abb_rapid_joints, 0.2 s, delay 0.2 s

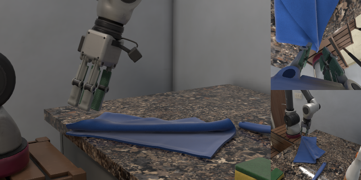R joints 89 -3 142 4 61 -128, 210 -291 74, 5 33 -94, -59 77 23, 36. Camera -669 65 308, 86 -46 -22, -48 -88 -1
MoveAbsJ [89.2,-3.5,142.0,3.9,60.6,-127.6], vmax, fine, tool0;
g_MoveTo 35.9;

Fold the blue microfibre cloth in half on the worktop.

MoveAbsJ [90.0,1.7,130.5,0.5,60.6,-140.2], vmax, fine, tool0;
g_MoveTo 38.8;
